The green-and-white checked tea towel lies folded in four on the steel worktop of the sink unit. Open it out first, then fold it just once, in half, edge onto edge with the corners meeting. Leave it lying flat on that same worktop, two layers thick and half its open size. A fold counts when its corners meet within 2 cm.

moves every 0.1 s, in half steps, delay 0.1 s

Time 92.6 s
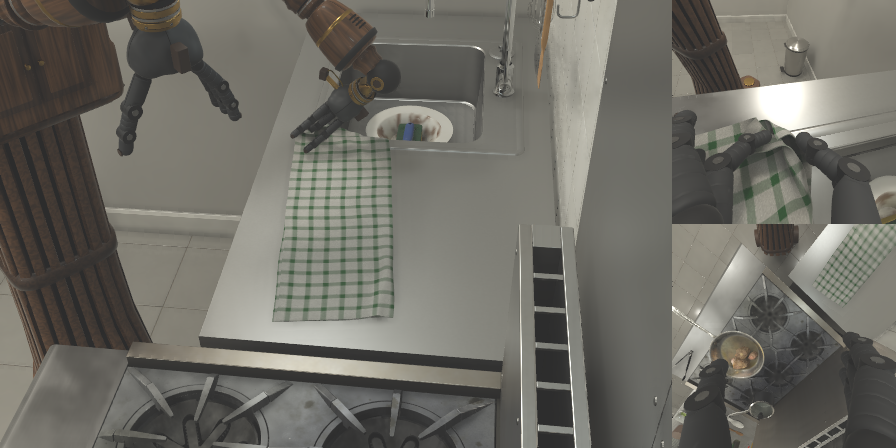C539 R441655496500600500581500559126t500425645i523574647m500574647r477574647e371626537 L477788697432567531541499591031t500525645i523402633m500476646r477404634e455696706

L522438476r500496497
L536440459499502502500
L552448443494502494500
L560454431487500487500
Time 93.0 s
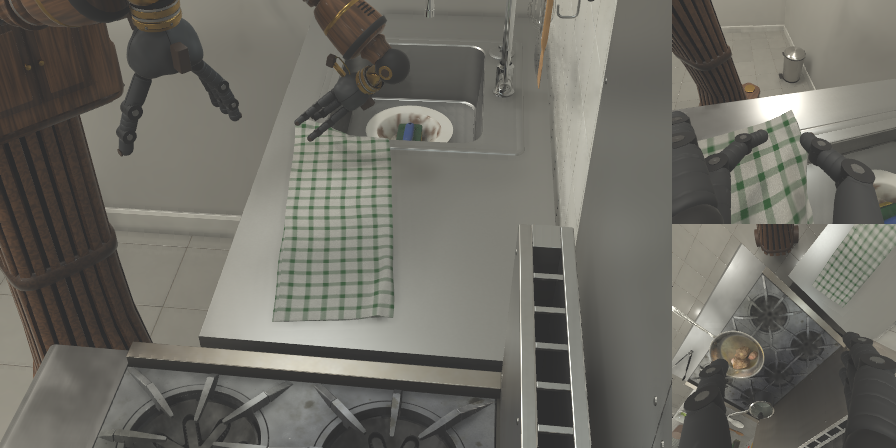C539 R441655496500600500581500559126t500425645i523574647m500574647r477574647e371626537 L482776692430563533543499590036t500528645i523398630m500474646r477397629e460689704

L563456428485500482500
L559460433485500482500
L536476461491498489500
L512492489
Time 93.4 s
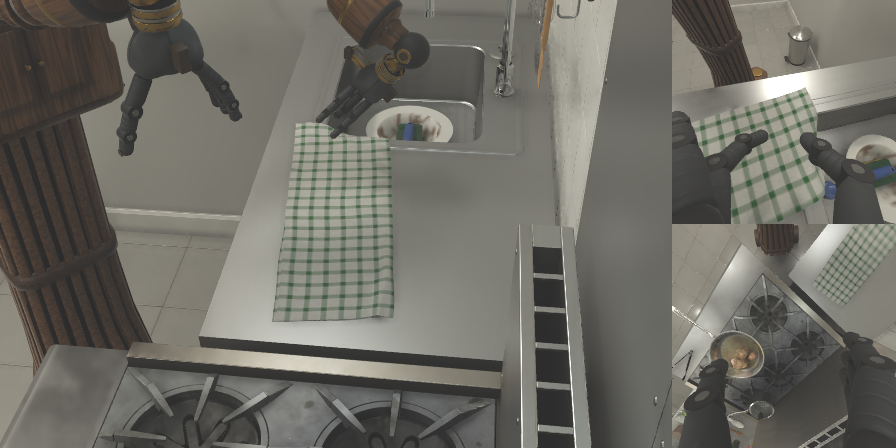C539 R441655496500600500581500559126t500425645i523574647m500574647r477574647e371626537 L496766676439574527543504590036t500528645i523399630m500474646r477397629e465685699

hold
hold
hold
hold
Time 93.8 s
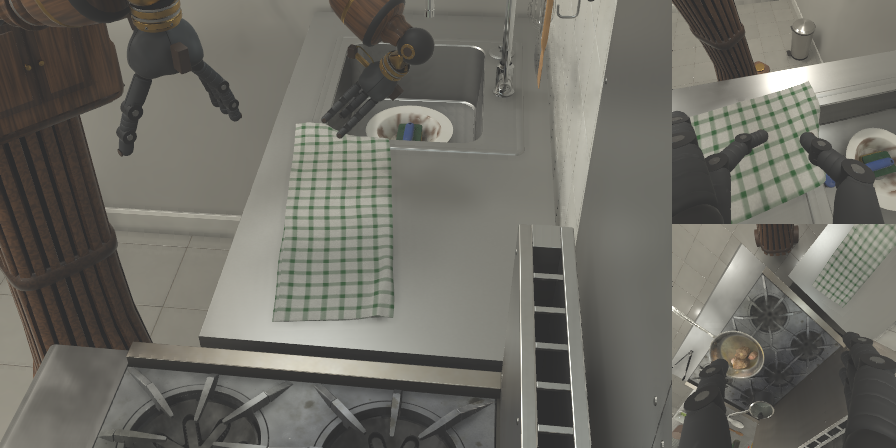C539 R441655496500600500581500559126t500425645i523574647m500574647r477574647e371626537 L497765675440576525543504590036t500528645i523399630m500474646r477397629e465684699

L500500454493498496500t500509500m500491500
L500498408488496492500t500517500m500483500
L499498392487494489500t500521500m500479500
L500498395485492489500
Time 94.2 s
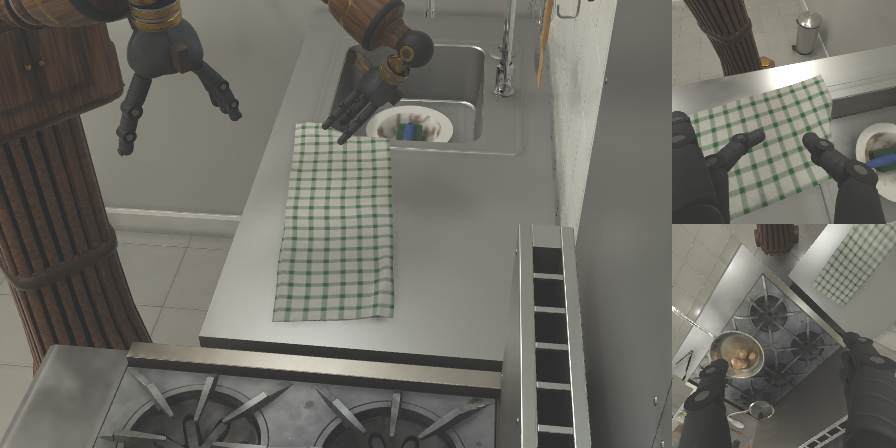C539 R441655496500600500581500559126t500425645i523574647m500574647r477574647e371626537 L497765665442578521541507591048t500533645i523399630m500467647r477397629e465689698

L500500395485490489500
L500500395487488489500
L499500397487486489500
L499500397487484489500
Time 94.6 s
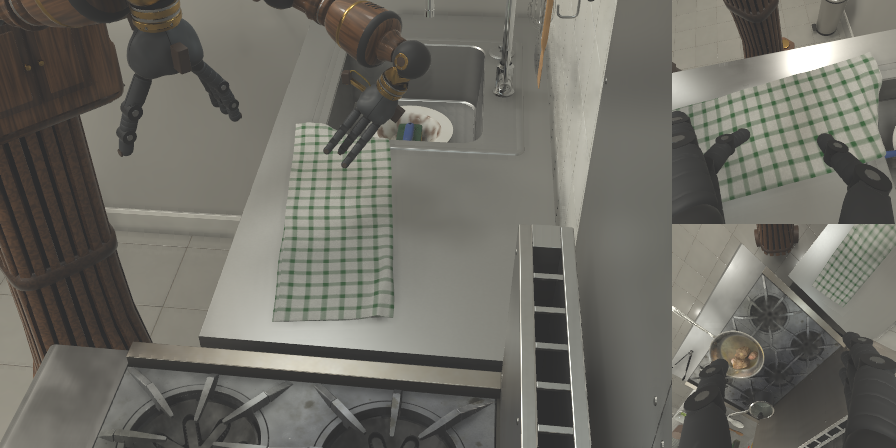C539 R441655496500600500581500559126t500425645i523574647m500574647r477574647e371626537 L498765641447585508536513593078t500549645i523399630m500453647r477397629e464701691

L497502398489480490500
L495504404492478493500
L496506427497478495500
L495506450505478497500
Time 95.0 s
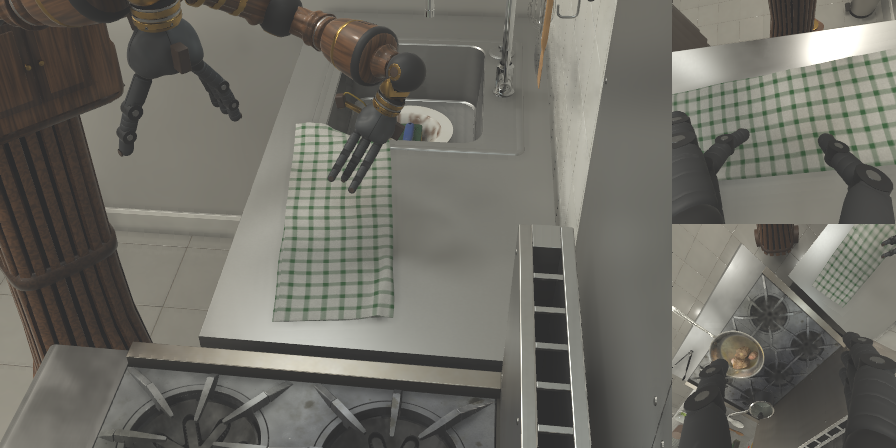C539 R441655496500600500581500559126t500425645i523574647m500574647r477574647e371626537 L497766618453588494523518596079t500549645i523399630m500452647r477397629e462712681

L493506462507476498500
L495506465509474499500
L495506463509472499500
L494508460509472499500
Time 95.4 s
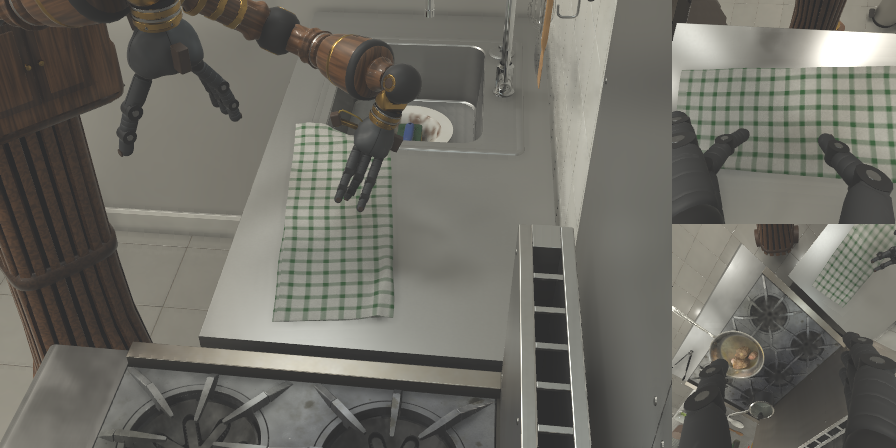C539 R441655496500600500581500559126t500425645i523574647m500574647r477574647e371626537 L497768608456589491505513599079t500549645i523399630m500452647r477397629e461718674

L491508462511472497500
L491508462511472497500
L491510462509470497500
L493510462509470497500
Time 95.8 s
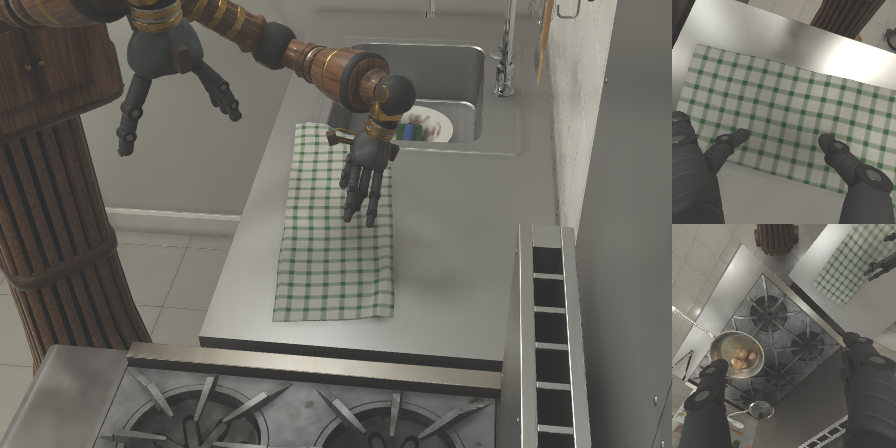C539 R441655496500600500581500559126t500425645i523574647m500574647r477574647e371626537 L495770600460591489483505599079t500549645i523399630m500452647r477397629e459723667

L493508462511470497500
L491508462511470497500
L491508462510470495500
L491510462511468493500
